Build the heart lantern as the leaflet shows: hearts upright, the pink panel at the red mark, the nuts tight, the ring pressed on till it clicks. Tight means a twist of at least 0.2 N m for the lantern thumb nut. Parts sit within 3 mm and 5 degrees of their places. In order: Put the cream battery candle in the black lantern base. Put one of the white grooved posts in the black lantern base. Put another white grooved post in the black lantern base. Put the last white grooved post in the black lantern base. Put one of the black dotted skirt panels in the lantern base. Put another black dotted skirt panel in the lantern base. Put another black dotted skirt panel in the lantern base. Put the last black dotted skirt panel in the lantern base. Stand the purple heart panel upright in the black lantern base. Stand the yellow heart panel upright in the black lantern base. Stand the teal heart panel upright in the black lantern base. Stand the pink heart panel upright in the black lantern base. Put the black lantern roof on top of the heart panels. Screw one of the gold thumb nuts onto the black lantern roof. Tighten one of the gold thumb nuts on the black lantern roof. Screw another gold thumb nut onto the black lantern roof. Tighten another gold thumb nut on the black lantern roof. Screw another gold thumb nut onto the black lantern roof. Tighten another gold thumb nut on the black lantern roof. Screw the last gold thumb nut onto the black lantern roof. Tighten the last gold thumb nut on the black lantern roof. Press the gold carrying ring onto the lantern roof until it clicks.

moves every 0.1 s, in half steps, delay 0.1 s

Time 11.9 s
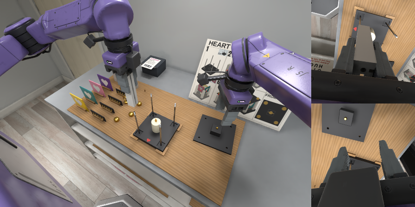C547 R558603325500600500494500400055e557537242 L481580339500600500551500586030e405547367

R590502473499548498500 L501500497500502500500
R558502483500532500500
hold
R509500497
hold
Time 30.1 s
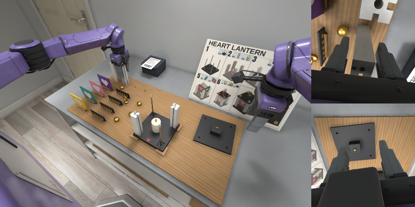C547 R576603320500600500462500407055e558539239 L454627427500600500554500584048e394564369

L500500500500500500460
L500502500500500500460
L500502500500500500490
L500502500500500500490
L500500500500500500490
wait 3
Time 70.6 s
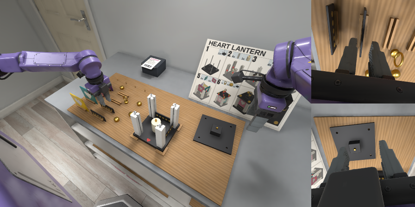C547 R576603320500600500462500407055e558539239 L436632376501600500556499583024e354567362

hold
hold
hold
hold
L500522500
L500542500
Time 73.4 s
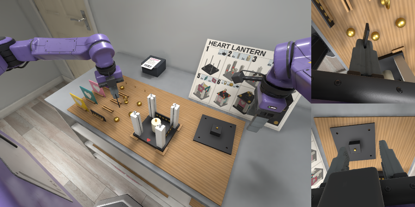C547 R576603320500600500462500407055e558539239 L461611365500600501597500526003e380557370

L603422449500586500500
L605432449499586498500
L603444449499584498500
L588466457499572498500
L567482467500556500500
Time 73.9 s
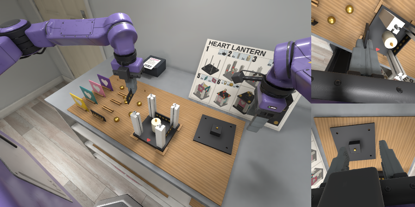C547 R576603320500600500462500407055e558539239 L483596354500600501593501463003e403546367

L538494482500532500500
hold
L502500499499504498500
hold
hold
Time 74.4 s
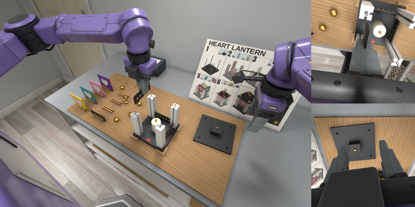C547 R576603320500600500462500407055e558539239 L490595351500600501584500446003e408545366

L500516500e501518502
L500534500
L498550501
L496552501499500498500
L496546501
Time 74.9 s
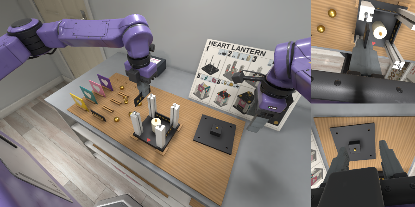C547 R576603320500600500462500407055e558539239 L490601351500600500584500446003e407550366

L497536499
L500526500
L499520498
L500512500
hold
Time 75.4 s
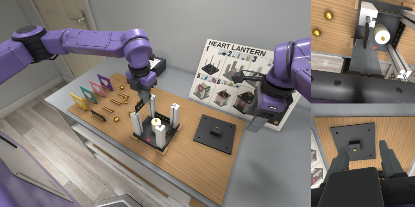C547 R576603320500600500462500407055e558539239 L490608351501600500584500446003e407553367

hold
hold
L500520500
L500544500
L500574500
L500592500
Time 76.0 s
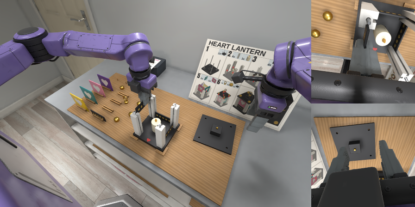C547 R576603320500600500462500407055e558539239 L490611351500600500584500446003e407555367

L500602500
L500602500
L500586500
L499566498
L500544500
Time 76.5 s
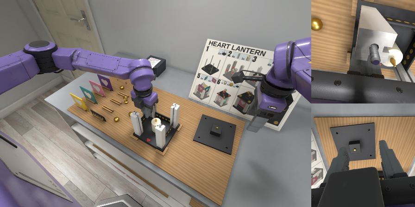C547 R576603320500600500462500407055e558539239 L490631351500600500584500446003e408565366

L499530498
L500516500
hold
L500502500
hold
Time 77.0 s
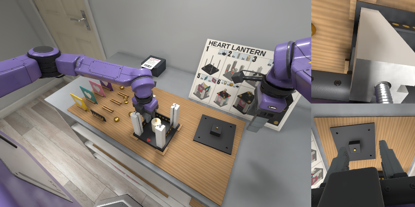C547 R576603320500600500462500407055e558539239 L490638351500600500584500446003e408568365

hold
L500502500500500500517
hold
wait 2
L500488500
L500466500
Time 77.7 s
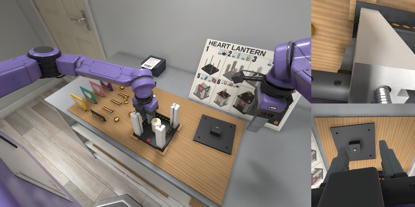C547 R576603320500600500462500407055e558539239 L490638351500600500584500446020e408568365

L491440503500492500500
L472420506500480500500
L443426513500460500504
L411456520500438500500e410494523
L386490525498420501500
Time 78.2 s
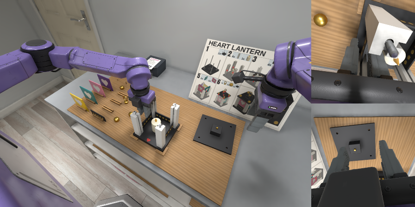C547 R576603320500600500462500407055e558539239 L486626352501600500589499454024e403563367

L376512527498412501500
L374520528499410503500
L374524528499410503500
L374522527499408503500
L374522527499408503500
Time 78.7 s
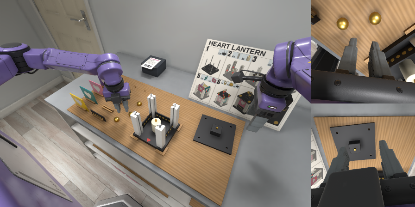C547 R576603320500600500462500407055e558539239 L458627358501600500598499521024e372567368

L374522528499410503500
L374524528499410503500
L385520523501418502500
L407516519501434502500
L438510512501456502500
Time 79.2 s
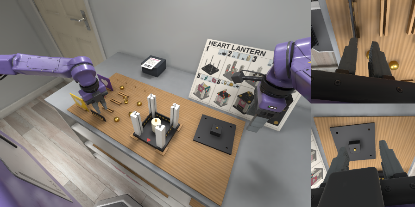C547 R576603320500600500462500407055e558539239 L435631363501600500569500572024e351566361

L469506507
hold
L498500501500498500500
hold
hold
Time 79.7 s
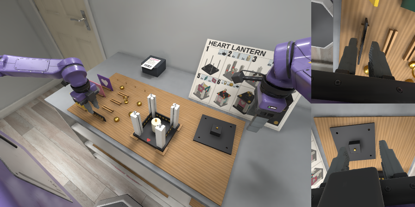C547 R576603320500600500462500407055e558539239 L427633365500600500554500584024e344565357

hold
L500522500
L502544499
L502556499
L500548500e506520500
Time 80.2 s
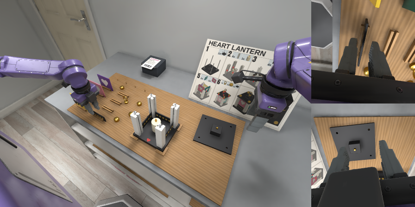C547 R576603320500600500462500407055e558539239 L427635364500600500554499584024e344566357

L500530500500500500500e504516499
hold
hold
L500500500500500500476
hold
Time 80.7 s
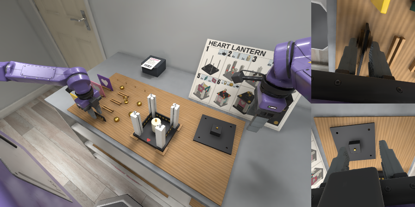C547 R576603320500600500462500407055e558539239 L427642364500600500554500584024e345568357

hold
L500502500
hold
hold
L500480500
L506456498
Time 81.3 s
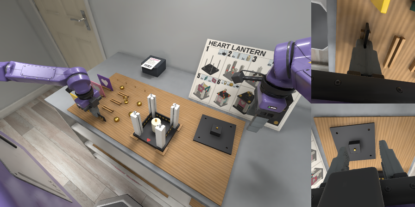C547 R576603320500600500462500407055e558539239 L427642364500600500554500584003e345568357

L520424490
L537404480
L560398467
L578400458
L589406452
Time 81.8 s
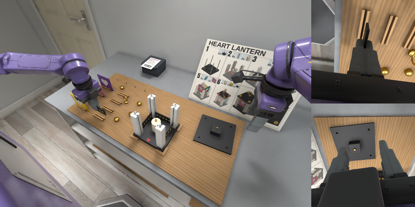C547 R576603320500600500462500407055e558539239 L436623360500600500554500584003e352565362

L593408451e604490540
L592408449
L592408449
L596412448
L599422446
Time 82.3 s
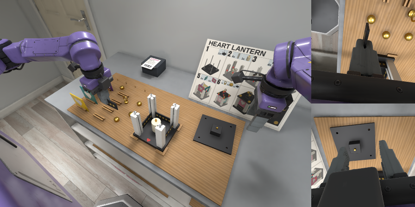C547 R576603320500600500462500407055e558539239 L456603350500600500554500584003e375560369

L609444443
L616466438
L621484434
L617494435
L599500446
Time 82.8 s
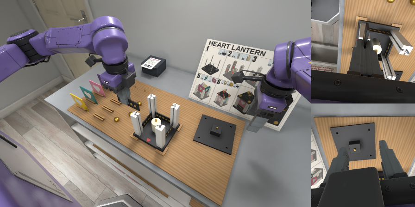C547 R576603320500600500462500407055e558539239 L480595337499600500554501584003e404556367

L577502459
L545502477
hold
hold
hold
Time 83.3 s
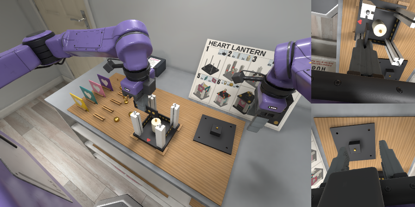C547 R576603320500600500462500407055e558539239 L490595331500600500554500584003e415555364

hold
L500516500
L500532500
L498548501
L498552501
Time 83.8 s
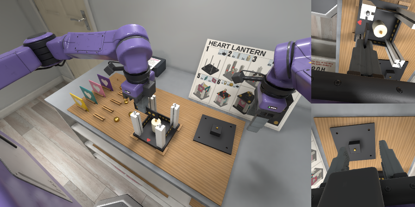C547 R576603320500600500462500407055e558539239 L490599331500600500554500584003e414558364

L499546503
L500536500
L500526500
L500520500
L500512500
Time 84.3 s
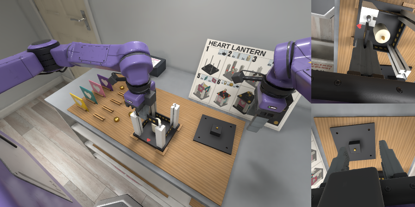C547 R576603320500600500462500407055e558539239 L490607331500600500554500584003e413563364

hold
hold
hold
L500520500
L500544500
L498574501
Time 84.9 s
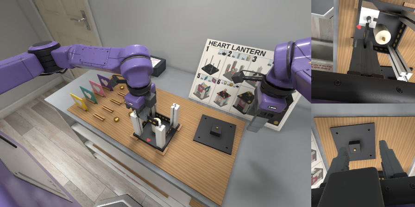C547 R576603320500600500462500407055e558539239 L490611331500600500554500584003e413565363

L500592500
L498602501
L500602500
L500586500
L500566500
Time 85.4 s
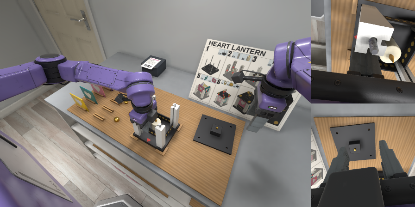C547 R576603320500600500462500407055e558539239 L490629332500600500554500584003e412573362

L500544500
L500530500
L500518500502500499500
hold
hold
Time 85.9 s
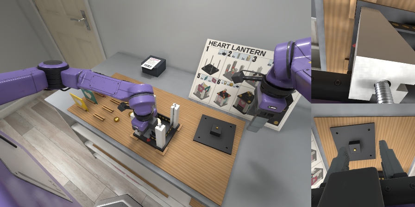C547 R576603320500600500462500407055e558539239 L490637332500600501554499584003e412579360

hold
hold
L500500500500500500500
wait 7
L500500500500500500517
hold
hold
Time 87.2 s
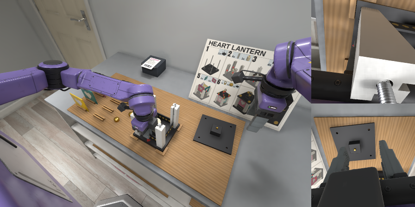C547 R576603320500600500462500407055e558539239 L490637332500600501554499584020e412579360

hold
L500496500
L500480500
L498458501
L498428501
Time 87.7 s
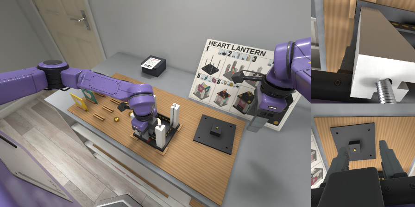C547 R576603320500600500462500407055e558539239 L490636332500600501554499584020e412577361

L497404503
L496384506
L493378509499500503504
L487376516
L478386527
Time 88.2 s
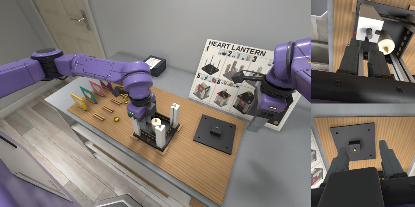C547 R576603320500600500462500407055e558539239 L490614333500600501554499584024e412565364

L459422556500500500500
L441462582
L427496602
L422508606
L422516606
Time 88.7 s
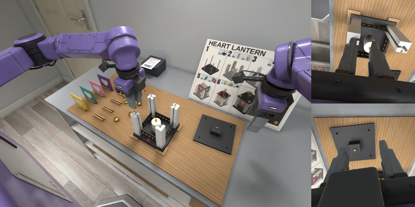C547 R576603320500600500462500407055e558539239 L479602347501600500554499584024e396558369

L424522605
L423524603
L424526605
L422526606
L424526605
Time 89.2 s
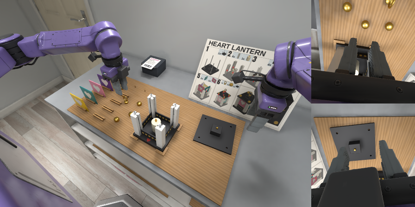C547 R576603320500600500462500407055e558539239 L464606367500600500554500584024e380559370

L424524605
L423524603
L423524603
L423526603
L424524605e464506490
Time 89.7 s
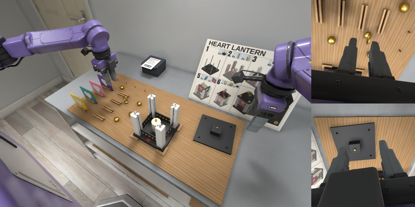C547 R576603320500600500462500407055e558539239 L447611389500600500554500584024e366559368

L424524605e473510491
L424524605
L428524599
L441522582
L456514559
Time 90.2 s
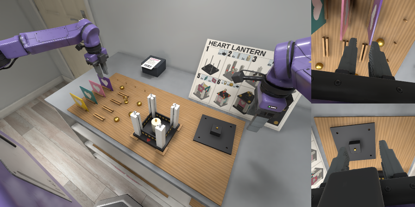C547 R576603320500600500462500407055e558538239 L430617412500600500554500584024e360560366

L476506532
hold
L499500503
hold
hold
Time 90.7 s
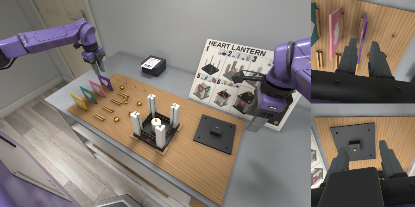C547 R576603320500600500462500407055e558538239 L425619419500600500554500584024e360560366

L500514500
L500530500
L500552500
L502566499
L502572499
L501570497
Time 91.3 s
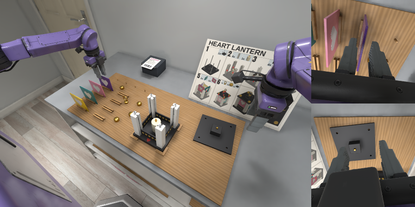C547 R576603320500600500462500407055e558538239 L425628419500600500554500584024e361564366

L500556500
L500540500500500500500
L500522500
hold
hold
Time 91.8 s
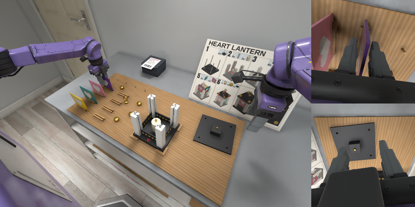C547 R576603320500600500462500407055e558538239 L425637419500600500554500584024e362567366

L500500500500500500476
hold
L500502500
hold
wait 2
L500482500
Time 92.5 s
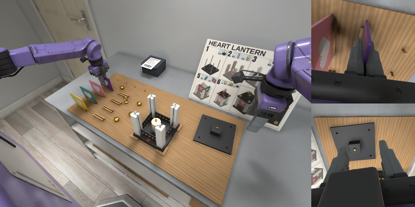C547 R576603320500600500462500407055e558538239 L425638419500600500554500584008e362567366

L503462497500502500500
L517434483500512500500
L534418464500524500500
L553420442500538500500
L568432426500548500500
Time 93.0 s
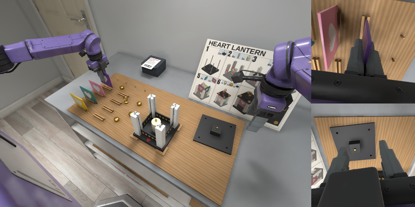C547 R576603320500600500462500407055e558538239 L428627416500600501561500580008e361563366

L580444415500556500500e522486509
L583448412500558500500
L582450410498558501500
L582448410498558501500
L584450409498558501500
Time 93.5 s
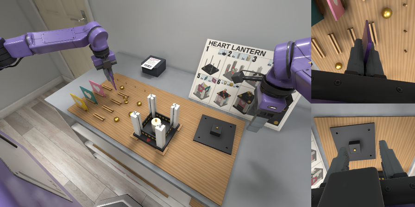C547 R576603320500600500462500407055e558539239 L447614396500600501589500545008e368558368

L584450409500558500500
L584450409500558500500
L583450412500558500500
L582450410498558501500
L581450413497558499500
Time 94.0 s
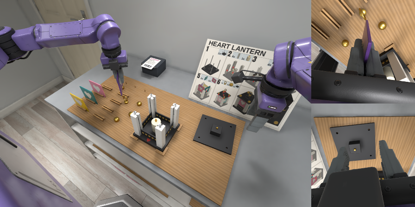C547 R576603320500600500462500407055e558539239 L463604379500600501600500507008e378553370

L582448410497558499500
L583450412499558498500e584476490
L584454409500558500500
L581460413500556500500
L568472426500548500500
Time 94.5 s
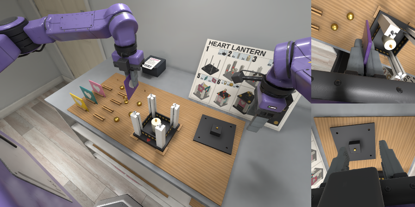C547 R576603320500600500462500407055e558539239 L481594360500600500594501465008e396547369

L551484443499536498500
L529494468499522498500
hold
hold
hold
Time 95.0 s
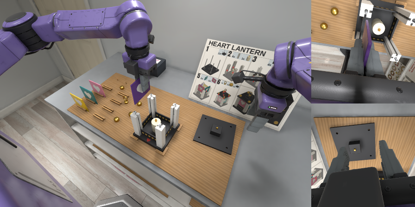C547 R576603320500600500462500407055e558539239 L490591351500600500584500445008e408544366

hold
L500516500
L500532500500498500500
L498548501
L498552501
